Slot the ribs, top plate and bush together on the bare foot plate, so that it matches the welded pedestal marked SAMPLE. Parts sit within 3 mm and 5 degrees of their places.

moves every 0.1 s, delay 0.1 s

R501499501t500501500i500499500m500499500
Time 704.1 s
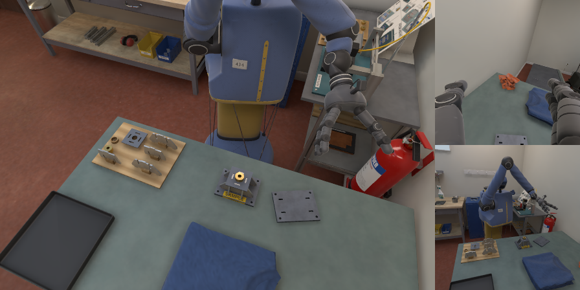C555 R588645345502530404400494496152t500408677i515590678m485590678e511544445

R500499502t500509500i500491500m500491500
R499500502t500512500i500488500m500488500
R499500502t500511499i500489499m500489499
Rt500508499i500490499m500490499
R500499501t500506500i500489500m500489500
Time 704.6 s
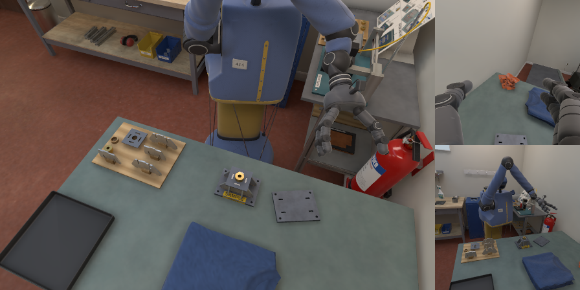C555 R588646345502530405400494496135t500420677i515578678m485578678e511544445

Rt500506500i500488500m500488500
Rt500506500i500488500m500488500
Rt500507500i500488500m500488500
R501499502t500508500i500488500m500488500
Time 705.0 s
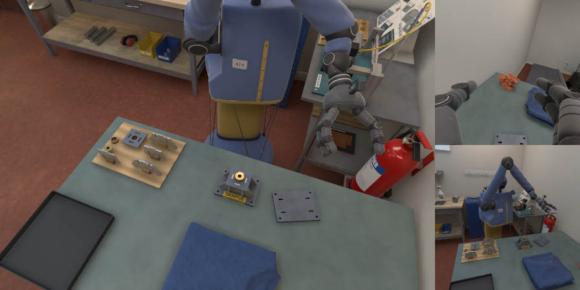C555 R587646345502530405400494496113t500428677i515564678m485564678e511544445

R502498503t500509500i500488500m500488500
Rt500509500i500488500m500488500
Rt500509500i500488500m500488500
Rt500510500i500488500m500488500
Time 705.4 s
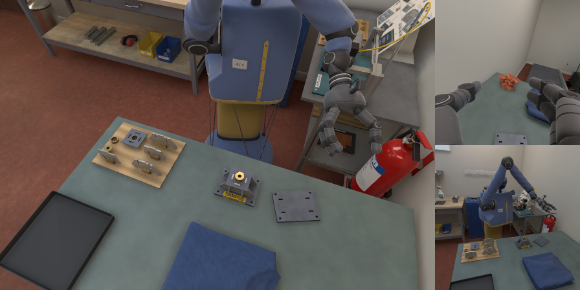C555 R588646346502530405400494496088t500439677i515549678m485549678e511544445

Rt500510500i500488500m500488500
Rt500511500i500488500m500488500
Rt500512500i500488500m500488500
R500497501t500512500i500494500m500494500
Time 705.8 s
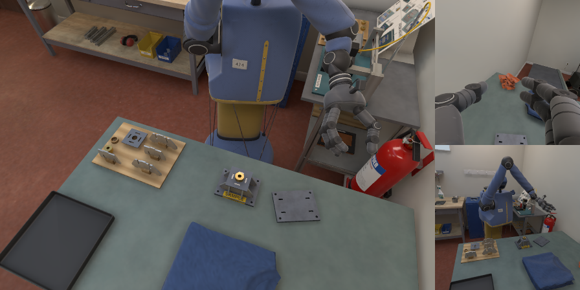C555 R588646346502530405400494496061t500451677i515534678m485534678e511544445

R500494501t500512500i500495500m500495500e500496498
R501490501t500512500i500496500m500496500e501491498
R501486502i500499500m500499500e501487498
R501482502t500505499i500494499m500494499e500484498
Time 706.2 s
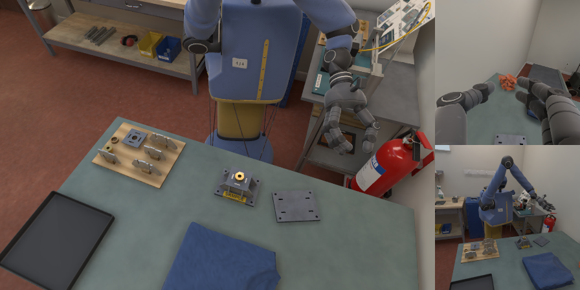C555 R588643346502530404400494496038t500466677i515526678m485526678e511542445

R501478501t500502500i500499500m500499500e499481498
R500475501t500506498i500496499m500496499e498479498
R500472501t500515496i500491497m500491497e496478499
R501475501t500501500i500500501m500500501e498479499
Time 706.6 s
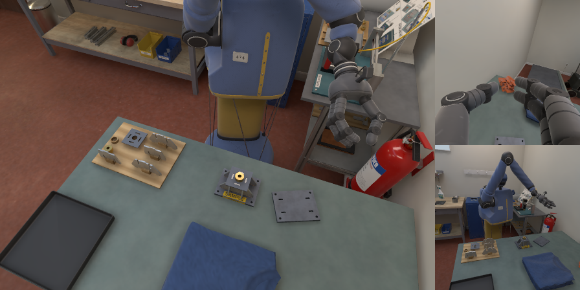C555 R588634346502530404400494496029t500472676i515523678m485523678e510534446

R501479501t500504499i500497499m500497499e500481498
R501479501t500494503i500506502m500506502e500481497
R501478501t500496502e500480498
R500478501e500480498
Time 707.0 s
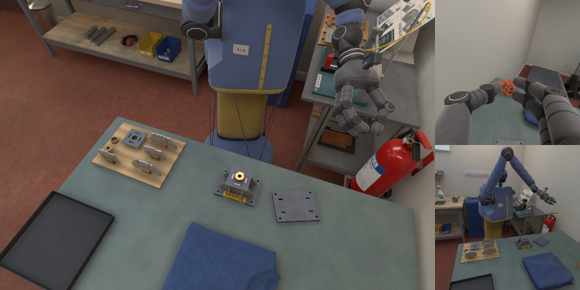C555 R588624346502530405400494496020t500478675i515520677m485520677e510524446

R500478502i500502500m500502500e499480498
R501478502e500481498
R501479501e501481498
R501479501e500481498
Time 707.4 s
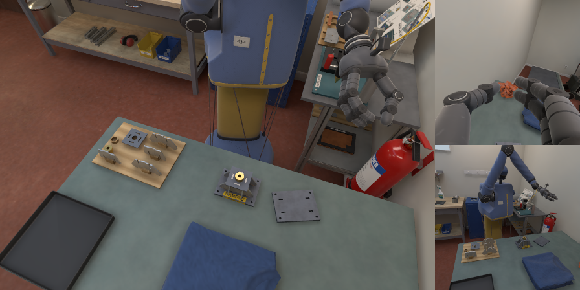C555 R588615346502530405400494496028t500474677i515524678m485524678e510515446

R501479501e499481497
R501479502e500481497
R500478502e500480498
R500478501e500480498
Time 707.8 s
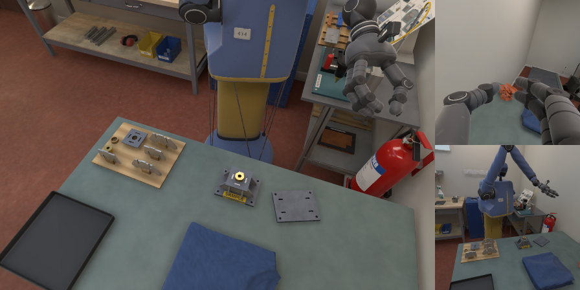C555 R588606346502530405400494496028t500474677i515525678m485525678e510506446

R501478501e500480498
R501478501e500480498
R501477502e499480498
R501479502e500481497
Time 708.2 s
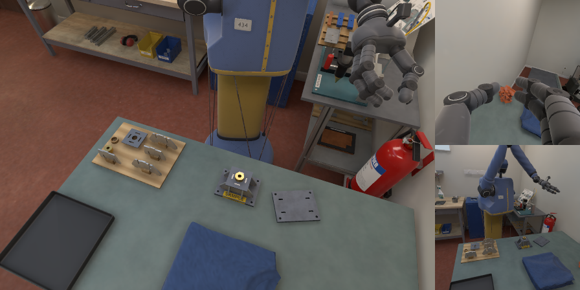C555 R588597346502530405400494496028t500474677i515525678m485525678e510497446

R501479501e500481497
R501478501e500480498
R501478501e500480498
R501479502e500480498
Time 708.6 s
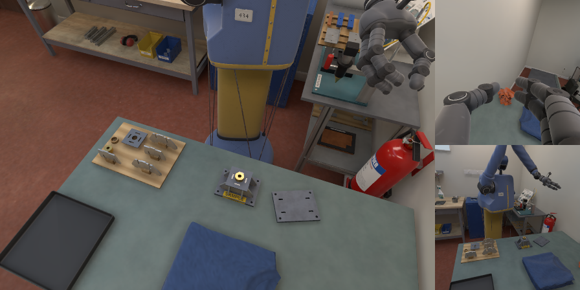C555 R588588346502530405400494496028t500474677i515525678m485525678e510488446

R500478502e499480498
R501478502e499480498
R501478501e500481497
R501480501e501481497
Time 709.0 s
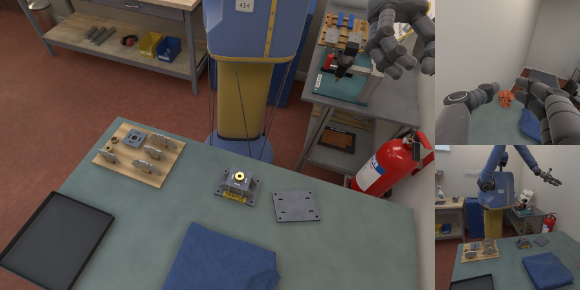C555 R588579346502530405400494496028t500474677i515525678m485525678e510479446

R501482501e502482496
R501486502e503484496
R501490502e502489497
R501494502
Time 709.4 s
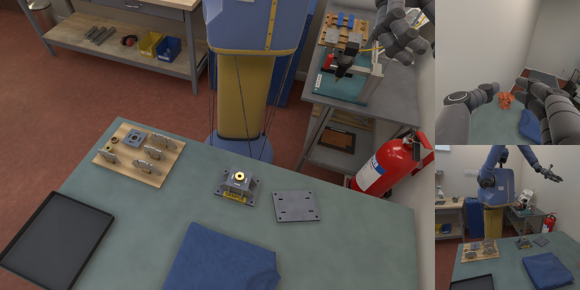C555 R588572346502530405400494496028t500474677i515525678m485525678e511471445

hold
hold
hold
hold
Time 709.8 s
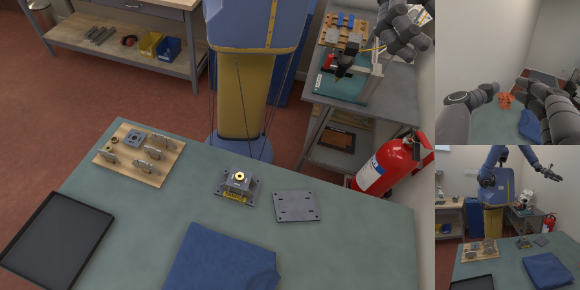C555 R588571346502530405400494496028t500474677i515525678m485525678e511469445

R492505503501500498500
R482513505502500495500
R473520506503500490500
R468524506505501485500
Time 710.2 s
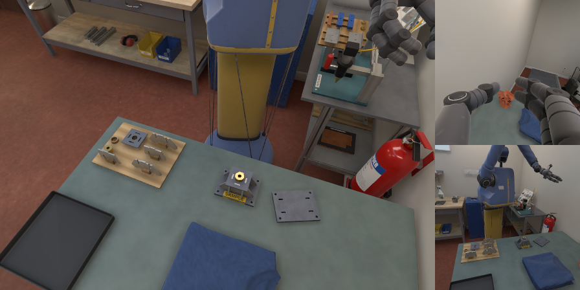C555 R584574347503531405400497496028t500474677i515525678m485525678e507469444

R465527506507501483500e455505478
R463528506508501483500
R464529507508502483500
R465529506508502483500
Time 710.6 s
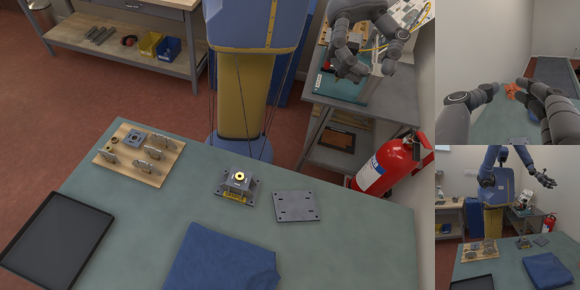C555 R569586349510538408402521499028t500474677i515525678m485525678e489471435

R465529504509502484500e439518476
R464529503509503484500e435521477
R464528504509503484500e430527478
R463529503510503484500e424533480
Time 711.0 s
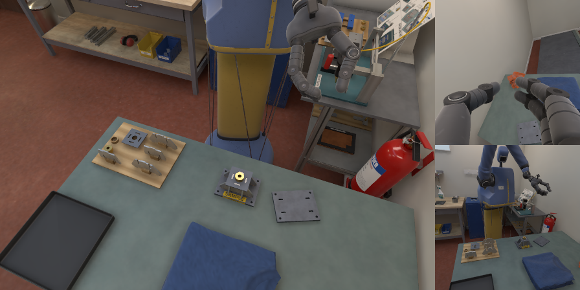C555 R553599350517546413411545506028t500474677i515525678m485525678e465479425

R463529502510503484500e420537484
R464528503510503485500e419541489
R464527503510504486500e424538499
R465525502510504487500e424540505
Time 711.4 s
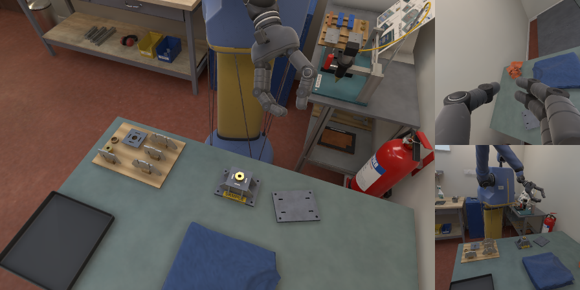C555 R537612351525553419425563518028t500474677i515525678m485525678e434493419

R466524503510503488500e421547508
R465525503510504488500e421553511
R465525502510504488500e424555517
R464525502510504488500e427555524
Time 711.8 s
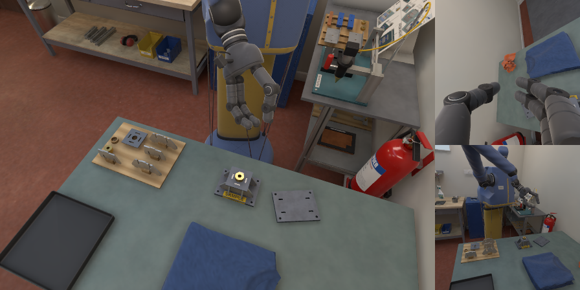C555 R521624352530559425440573533028t500474677i515525678m485525678e404510422

R463525503510504488500e431555531
R461526505511505488500e434555537
R459527505512505488500e440555541
R457528506512506488500e445552545
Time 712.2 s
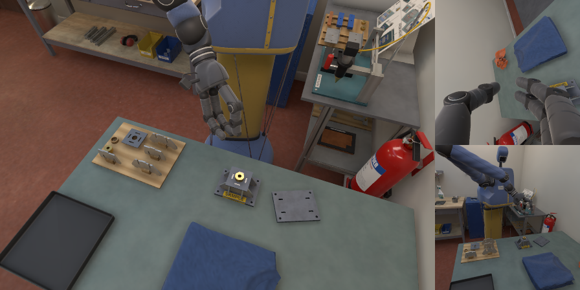C555 R504636353536564432457576548028t500474677i515525678m485525678e376531434

R456529506513506488500e452550548
R457529507513506488500e458547549
R457529508513507489500e465543547
R458529510514507489500e468550547
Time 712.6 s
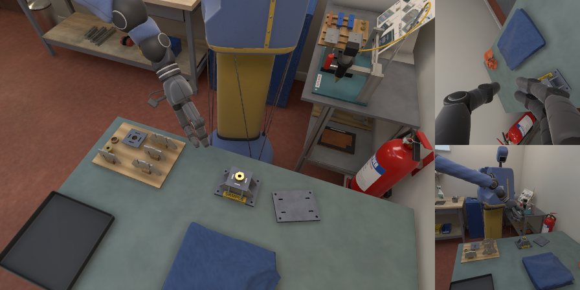C555 R485649356543569441476572565028t500474677i515525678m485525678e357552453

R457530510514507489500e472555547
R457530511514507490500
R458530512515507491500
R460531513515508491500
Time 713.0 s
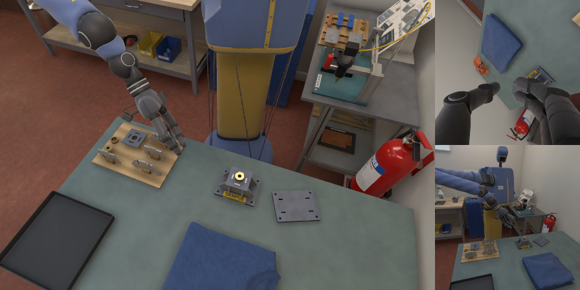C555 R465662360549572451494559581028t500474677i515525678m485525678e345571472

R461531514515508491500
R462531515515508492500
R463531516515508493500e496513521
R465532517516508493500
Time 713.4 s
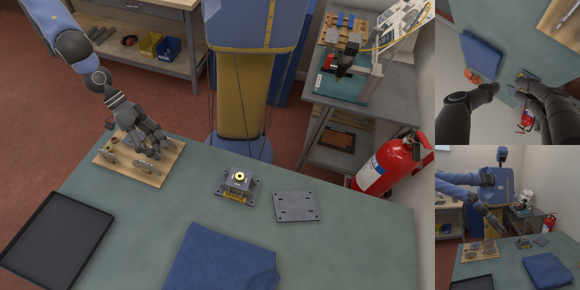C555 R448677366554575461512539591028t500474677i515525678m485525678e341581485

R467532518516508493500
R469533520516508494500
R472533521516508495500
R477532521514507496500
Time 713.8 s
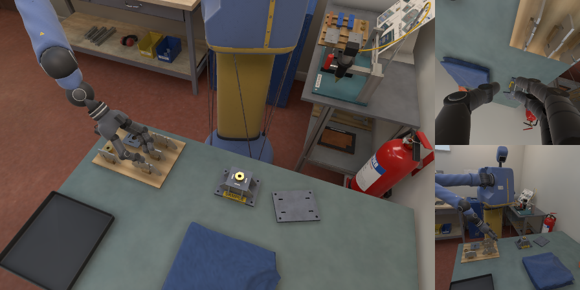C555 R433691374558577472526514595028t500474677i515525678m485525678e340586492

R482531520512506497500
R489527517508504499500
R495521512e500509500
R499512507
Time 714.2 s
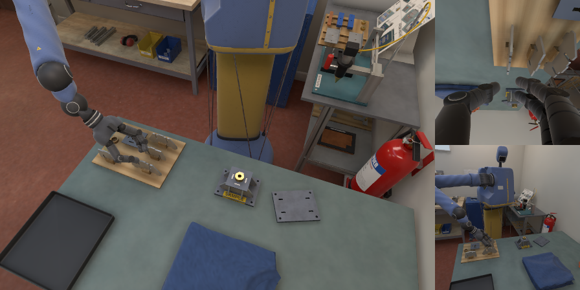C555 R424705382560577481535496594028t500474677i515525678m485525678e340589493

R501505504500500500500
hold
R501498500
hold
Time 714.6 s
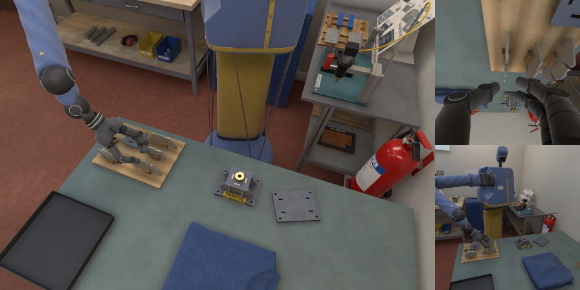C555 R424709384560578481535496594028t500474677i515525678m485525678e340591494

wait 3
R502498501
hold
R501498500
hold
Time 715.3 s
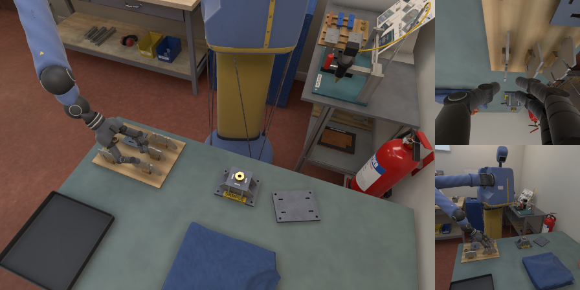C555 R424709384560578481535496594028t500474677i515525678m485525678e340591494

R501502501t500506500i500495500m500495500
R500510500
R500518499t500506500i500495500m500495500e501508490
R500523499t500506500i500495500m500495500e501510489
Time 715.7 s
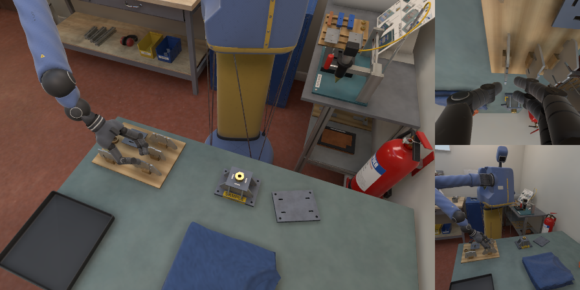C555 R424712383560578481535496594019t500479677i515521678m485521678e340591492

R501524501t500506500i500495500m500495500e502511491
R501516501t500506500i500495500m500495500e501507494
R501508502t500506500i500495500m500495500
R501502501t500506500i500495500m500495500
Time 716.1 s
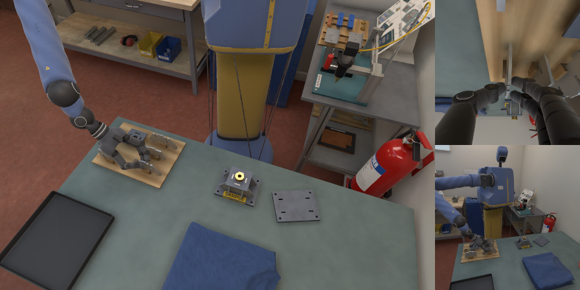C555 R424721383560577481535495594006t500486677i515515678m485515678e340594488

Rt500505500i500495500m500495500
Rt500503498i500498499m500498499
Rt500513493i500491495m500490495
Rt500523488i500483492m500483492
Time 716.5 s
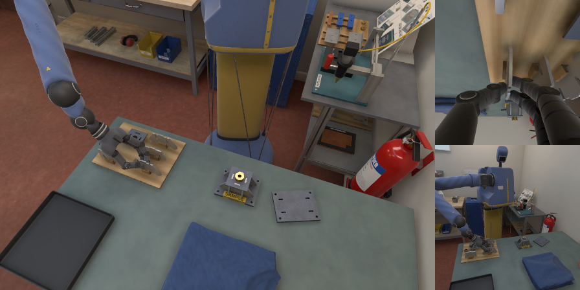C555 R424721383560578481535496594002t500489677i515513678m485513678e340595488

Rt500527484i500479490m500479490
Ri500480491
Rt500525486
hold
hold
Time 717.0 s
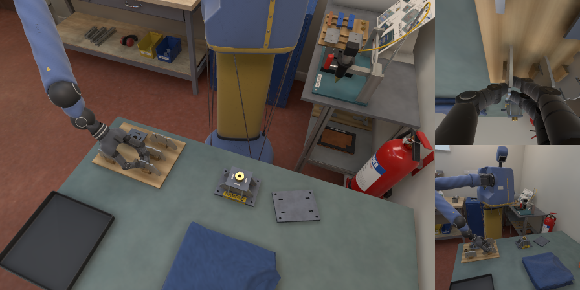C555 R424722383560578481535496594000t500491676i515512677m485512678e340595488

R501489501
R502479501
R507470499
R515465497500499500500
R528467492499497500500
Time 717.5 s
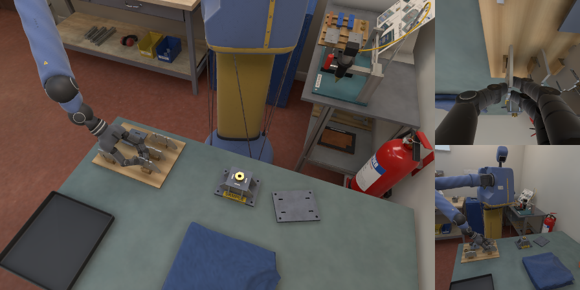C555 R425715383560578481535496593000t500491676i515512677m485512678e340594491

R541473489498496500500
R548479487498495500500e505493469
R548484486498495501500e508493464
R549486487498496501500e508495463
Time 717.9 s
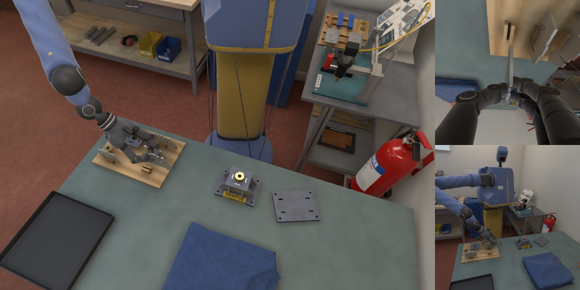C555 R440703378561577482530498595000t500491676i515512677m485512678e341591483

R549489488498496500500e509495462
R550490488497496500500
R550492486497496500500
R550493487497496500500
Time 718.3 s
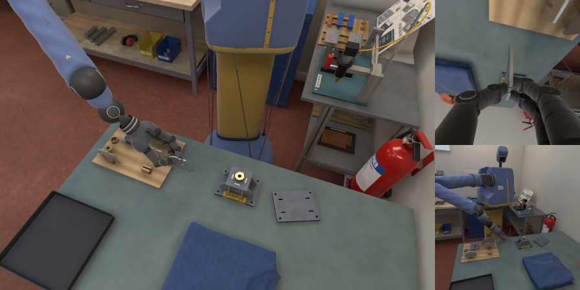C555 R461699372561578484524501597000t500491676i515512677m485512678e346589465

R550494487497496500500e518497458
R550495487498496500500
R550496486498496500500
R550497487497496500500
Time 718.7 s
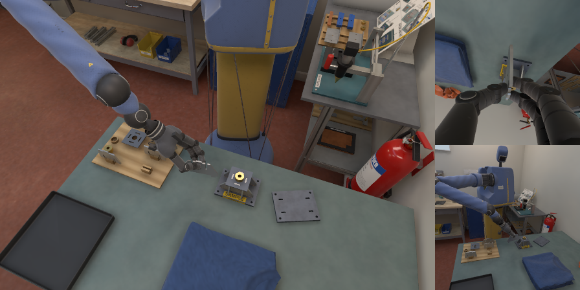C555 R483697365561577485518505598000t500491676i515512677m485512678e354588445

R550497487497496500500e526501459
R550499488497496501500
R550499486497496501500
R550500486497496500500e532503461
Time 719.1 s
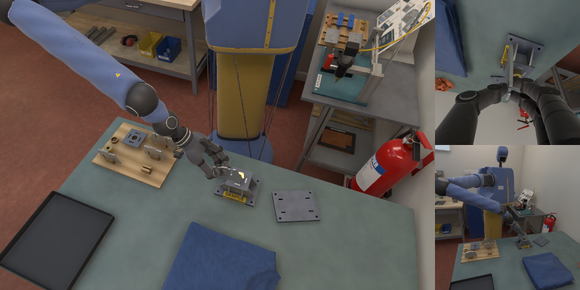C555 R505697359562578486511508599000t500491676i515512677m485512678e367588425

R550501487497496500500e534502462
R550502487497496500500e535505464
R550503487498496500500e536508465
R549504486497496500500e538508468
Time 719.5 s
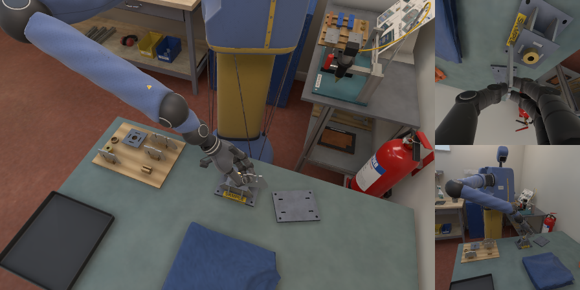C555 R526699353562577488505512599000t500491676i515512677m485512678e382589408

R549506487497496500500e540508468
R549509488497496500500e540512471
R548511487497497500500e541513473
R546514487497497500500e540514476
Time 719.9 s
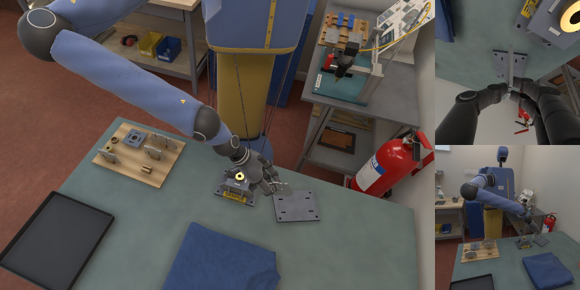C555 R548703347563577490498515599000t500491676i515512677m485512678e400593393

R544517489497496500500e541517478
R536522492e535520483
R525523494498499500500e525518489
R512520497
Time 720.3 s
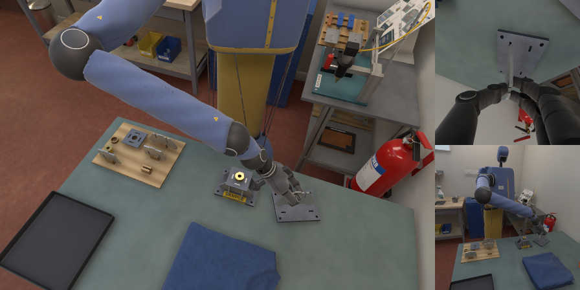C555 R566711341563577491493517598000t500491676i515512677m485512678e418599383

R504514499
R500508501
hold
hold
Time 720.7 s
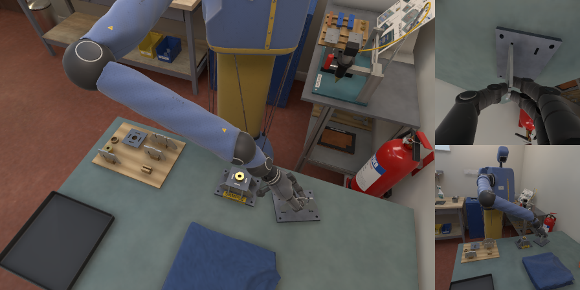C555 R570718340563577490493518598000t500491676i515512677m485512678e422604382

hold
R502504500500499500500
R503510500
R503509500
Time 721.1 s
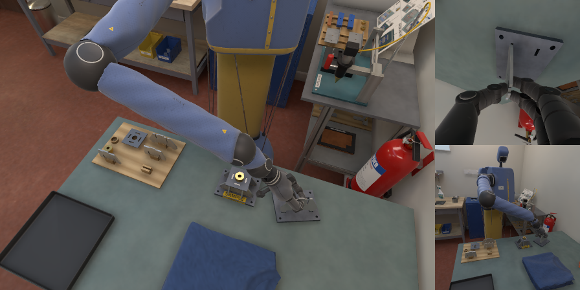C555 R570720340563577491492518598000t500491676i515512677m485512678e423604381

R501504501
R500500503
R500500505
R501500504502500500500
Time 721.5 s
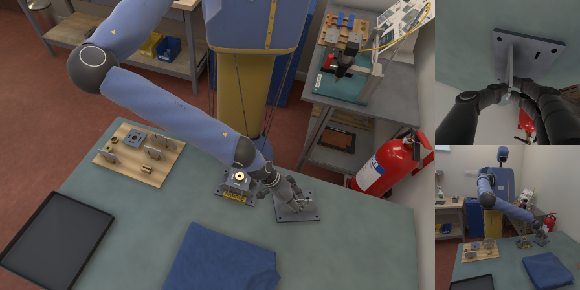C555 R570722340563577491492518598000t500491676i515512677m485512678e423607381

R501500502505500500500
R501500496510500500500
R502500491514500501500t500524487m500478490
R502501489515500501500
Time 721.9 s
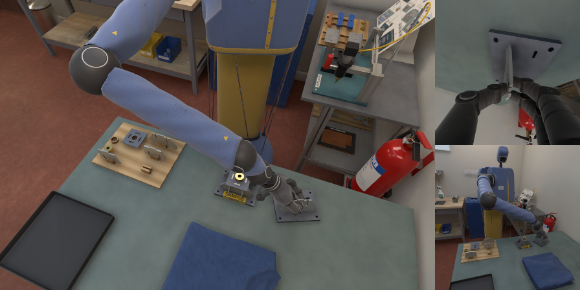C555 R570722340563577499492508599000t500491676i515511677m485513678e424607381

R502502490513500501500
R501501494508500500500
hold
hold
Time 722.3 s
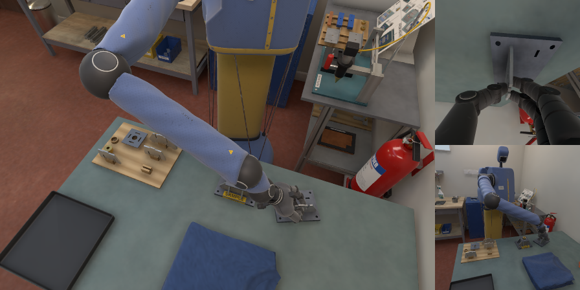C555 R570724336563577511492492599000t500491676i515511677m485512678e430608379

R501498501t500519490i500485493m500484492
Rt500507497i500495498m500494498
R501498500t500499500i500501500m500501500
Rt500498500i500502500m500502500
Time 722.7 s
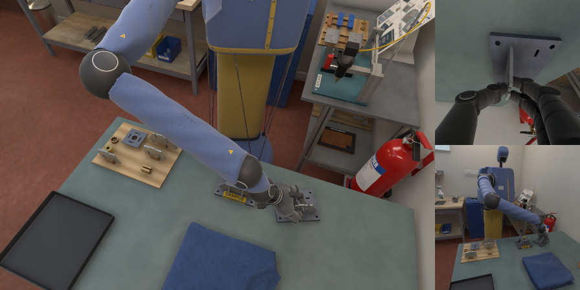C555 R570724336563577511492493599000t500490676i515512678m485513678e431608379

R501498501t500497500i500503500m500503500
Rt500497500i500504500m500504500
Rt500490500i500508500m500508500
R501499501i500506500m500506500
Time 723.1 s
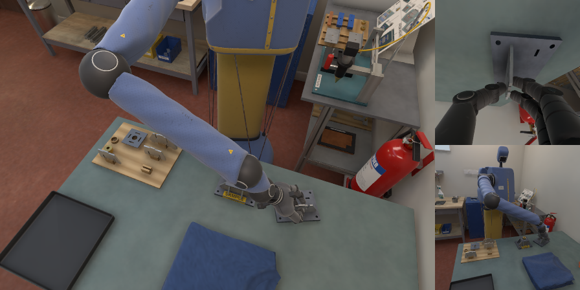C555 R570723336563577511492493599008t500486676i515516678m485517678e430608379

R501496501t500494500i500503500m500503500e502495499
R501486501t500494500i500504500m500504500e501489498
R498476503e493487501
R487471510500501501500
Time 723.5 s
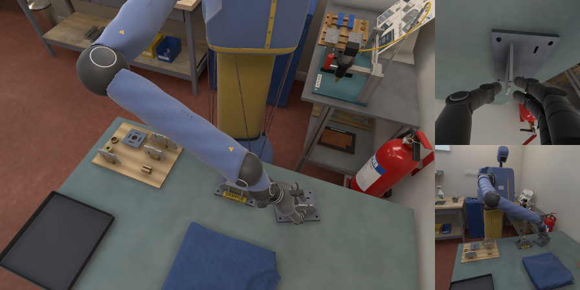C555 R570719336563577511492493599024t500476677i515522678m485522678e430605378

R475471516500502501500
R464478523500503501500
R459484526500504501500
R458488527500504500500e454491525
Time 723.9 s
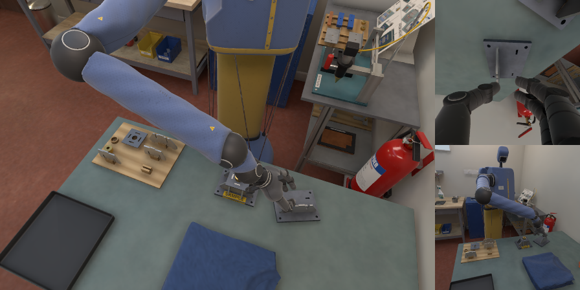C555 R558709344562578508496493600028t500474677i515524678m485524678e417599384

R458491527500504500500
R457493527501504501500
R456494528501504501500
R457494528500504501500e458494533
